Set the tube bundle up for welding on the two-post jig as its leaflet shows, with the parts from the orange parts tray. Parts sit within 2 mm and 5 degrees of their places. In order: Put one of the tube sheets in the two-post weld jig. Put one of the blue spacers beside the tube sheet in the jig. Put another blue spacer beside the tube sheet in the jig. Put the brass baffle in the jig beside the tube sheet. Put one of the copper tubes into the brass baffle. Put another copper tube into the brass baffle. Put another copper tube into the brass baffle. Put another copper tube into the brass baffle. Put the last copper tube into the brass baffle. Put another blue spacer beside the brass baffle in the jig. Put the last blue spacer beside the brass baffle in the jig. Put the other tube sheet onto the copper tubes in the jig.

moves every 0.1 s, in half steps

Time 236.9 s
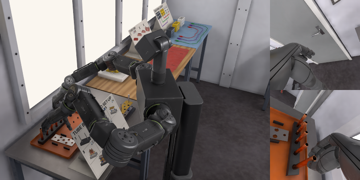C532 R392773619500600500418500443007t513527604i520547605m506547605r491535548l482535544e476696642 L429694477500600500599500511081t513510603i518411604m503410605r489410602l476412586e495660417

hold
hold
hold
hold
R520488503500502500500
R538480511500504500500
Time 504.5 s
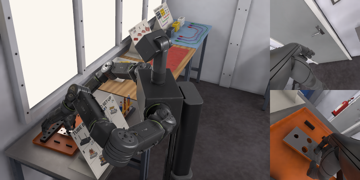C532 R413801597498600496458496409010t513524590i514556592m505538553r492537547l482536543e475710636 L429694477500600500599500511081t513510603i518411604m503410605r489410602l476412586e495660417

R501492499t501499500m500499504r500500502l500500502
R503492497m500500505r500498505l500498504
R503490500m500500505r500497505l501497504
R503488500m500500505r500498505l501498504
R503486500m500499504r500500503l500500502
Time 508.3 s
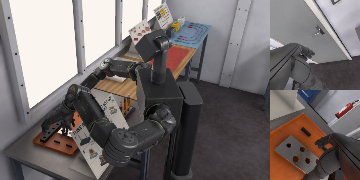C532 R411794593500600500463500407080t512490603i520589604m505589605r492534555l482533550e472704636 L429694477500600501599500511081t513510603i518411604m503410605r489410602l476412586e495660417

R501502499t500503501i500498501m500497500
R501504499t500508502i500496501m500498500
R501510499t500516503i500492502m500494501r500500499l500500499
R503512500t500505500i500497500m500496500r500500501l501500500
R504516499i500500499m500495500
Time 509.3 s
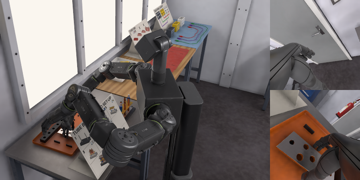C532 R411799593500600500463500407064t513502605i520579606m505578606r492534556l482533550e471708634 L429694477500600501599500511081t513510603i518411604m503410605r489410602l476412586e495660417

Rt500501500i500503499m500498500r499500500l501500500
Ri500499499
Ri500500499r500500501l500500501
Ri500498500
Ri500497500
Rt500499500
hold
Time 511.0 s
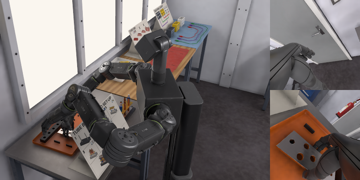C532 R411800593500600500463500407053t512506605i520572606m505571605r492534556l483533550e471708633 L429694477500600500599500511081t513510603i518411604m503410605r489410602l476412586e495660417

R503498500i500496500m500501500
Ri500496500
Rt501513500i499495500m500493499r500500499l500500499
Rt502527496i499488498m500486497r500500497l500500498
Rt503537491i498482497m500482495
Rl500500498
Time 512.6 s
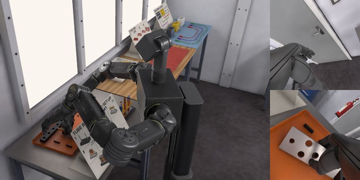C532 R411799593500600500462500407003t513531602i519548603m505547603r493533545l482534543e471707634 L429694477500600500599500511081t513510603i518411604m503410605r489410602l476412586e495660417

Rt503522490i499490497m499488492r499502502l500501499
hold
R503502497t502518492i499493498m499489493
R503500497t502516494i499495499m496490494r499502502
R503498497t501514495i499496499
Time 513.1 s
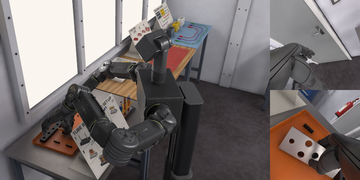C532 R411799593500600500462500407003t513531602i520548603m507546603r492534545l482535543e471707634 L429694477500600500599500511081t513510603i518411604m503410605r489410602l476412586e495660417

R503496497t501512496m497491494r499502502
R504494499t501511496i499494499r499502502
R504492499t501510496
R503488497t501510497i499495499
R503486497t502509497
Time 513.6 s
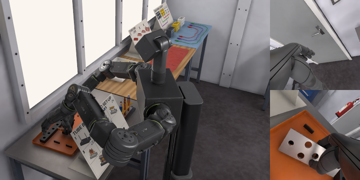C532 R411798593500600500463500407004t511531602i520549604m503547603r491535545l481535542e471707635 L429694477500600500599500511081t513510603i518411604m503410605r489410602l476412586e495660417

R502484496500498500500i499496499m501490493
R503484497r500501502
R503486497i500498500m500489492
Ri500499500m499488492
R503492500t502508497
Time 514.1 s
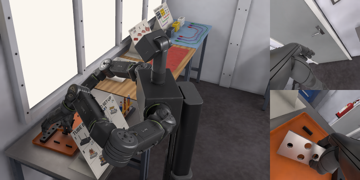C532 R411796593500600500463500407004t511531602i519547604m502548603r491536546l481535542e472705635 L429694477500600501599500511081t513510603i518411604m503410605r489410602l476412586e495660417

Rt503508497
hold
R501494499t504509498
hold
R503496497504500499500t504508498
R503496497510500499500
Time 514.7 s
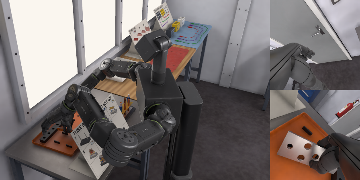C532 R411796593500600500463500407005t510530603i519548604m502548603r491536546l481535542e471705635 L429694477500600500599500511081t513510603i518411604m503410605r489410602l476412586e495660417

R504498496517502498500
R504496496523502498500
R504498496527502496500
R504498496527502496500
R503496497528502495500e465468469
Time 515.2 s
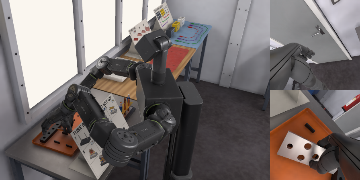C532 R412796593502599513462513408005t510530603i519548604m502548603r491536546l481535542e467699632 L429694477500600500599500511081t513510603i518411604m503410605r489410602l476412586e495660417

R504496496528502495500
R504498496528502495500e470478468
R504498496527502496500e473484468
R504500496527502496500e477492470
R504498496528504498500e478494471
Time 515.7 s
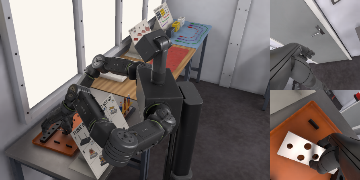C532 R412796593506594533462533414005t510530603i519548604m502548603r491536546l481535542e461694627 L429694477500600500599500511081t513510603i518411604m503410605r489410602l476412586e495660417

R504500496530504497500e481500471
R504498496530504497500
R503498497528502495500e485510473
R504500496527502496500e487516474
R504500496527502496500e489522477
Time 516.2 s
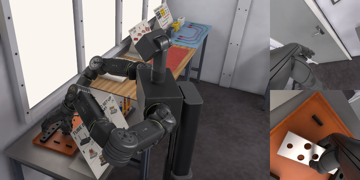C532 R413797593509587549461549422005t510531603i519548604m502548603r491536546l481535542e458695622 L429694477500600500599500511081t513510603i518411604m503410605r489410602l476412586e495659416

R504500496528502498500e488524476
R503500497528502498500e489526474
R504500496527502496500m503489493
R503500497521502496500e494524476
R504500499517502498500
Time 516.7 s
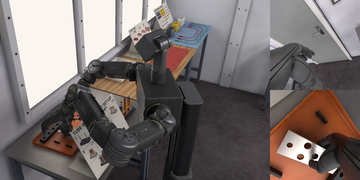C532 R413797593513575565462564434004t512531603i519548604m506548603r491536546l481535542e456699617 L429694477500600500599500511081t513510603i518411604m503410605r489410602l476412586e495660416

hold
R504498499m497490494
hold
Ri499499500
Rm500489493
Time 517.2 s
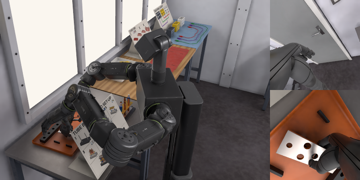C532 R413797593514572569462568437005t512531603i519548604m504549603r491536546l481535542e456700616 L429694477500600501599500511081t513510603i518411604m503410605r489410602l476412586e495659416

hold
hold
hold
R501498501
hold
hold
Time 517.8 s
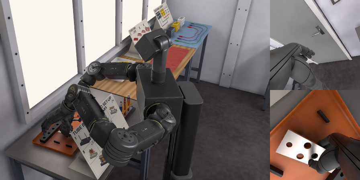C532 R413797593513572569462568437005t513531603i519549604m507549603r492536546l481535542e456700616 L429694477500600501599500511081t513510603i518411604m503410605r489410602l476412586e495659416

R503498500
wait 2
Re501510501
R503500500503500500500
R503502500e504520499
R503506500506500500500
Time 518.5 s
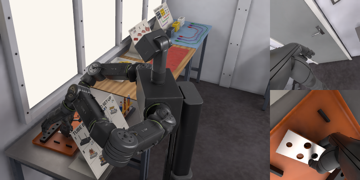C532 R413798593513571569462568438005t513531603i519549604m507549603r492536546l481535542e457702616 L429694477500600501599500511081t513510603i518411604m503410605r489410602l476412586e495660416

R503506500507498502500
R501506499507498502500
R501506499507498502500e499516490
R500506500507500502500i500499500
R501504499
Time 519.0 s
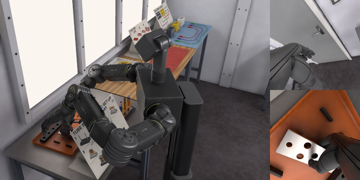C532 R413799594513568572462571440005t513531603i519549604m507549603r492536546l481535542e457705615 L429694477500600501599500511081t513510603i518411604m503410605r489410602l476412586e495660416

R501502499e503518497
R503500500i500498499
hold
hold
Ri500499500
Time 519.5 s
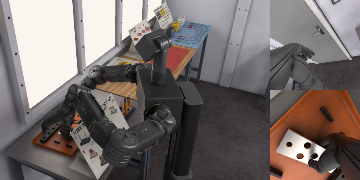C532 R413800593512567573461571442004t513531603i519548604m507548603r491536546l481535542e457707615 L429694476500600501599500511081t513510603i518411604m503410605r489410602l476412586e495660417

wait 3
R503500503
hold
R504502504
hold
hold
R504502504499500501500
R504502504496500501500
R503502503494500503500
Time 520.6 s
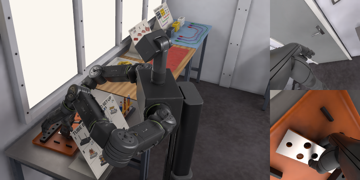C532 R413800594512568572461570440005t513531603i520549604m507548603r491536546l481535542e458707616 L429694476500600501599500511081t513510603i518411604m503410605r489410602l476412586e495660417

R503502503494500503500
R504502502493500501500
R504502502493500501500
hold
hold
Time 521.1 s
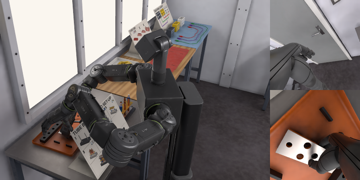C532 R413800594511572569460567437005t513531603i519549604m507548603r491536546l481535542e459706618 L429694477500600501599500511081t513510603i518411604m503410605r489410602l476412586e495660417

hold
Rt501505498m498492495
R503502500t500502500i500499500m499498499
Rt500499500i500501500m500501500r500500499
R501502501i500502500m501502500r500500499
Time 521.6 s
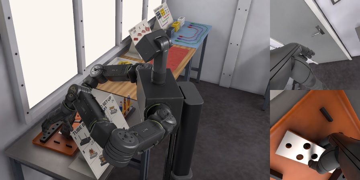C532 R413800594510572569460566437007t512529603i520549604m506548603r492536546l481535542e459706618 L429694477500600501599500511081t513510603i518411604m503410605r489410602l476412586e495660417

Rt501501500i500501500m501500500r500500501
Rt501500500i500501500m500501500r500500501
R504500502t500499500i500503501m500504500
Rt500498500i500504501
Ri500504501m501505500
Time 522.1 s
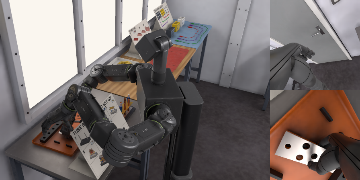C532 R413800594511572569460566437009t512528603i519550604m507549603r492535546l482535542e459706618 L429694477500600501599500511081t513510603i518411604m503410605r489410602l476412586e495660417

Ri500504500
Ri501506500m501506500
Rm501507501
Ri501506501
R503502500i501506502m502507502
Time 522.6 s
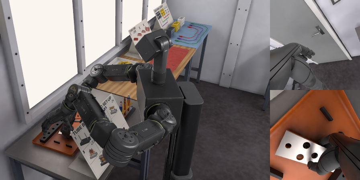C532 R413800594511572569460566437012t512527603i519552603m507550602r492535546l482535542e459706618 L429694477500600501599500511081t513510603i518411604m503410605r489410602l476412586e495660417

Ri501506502m502507502
Ri501507502m502508502
hold
hold
hold
R500502497i500507502m501508502
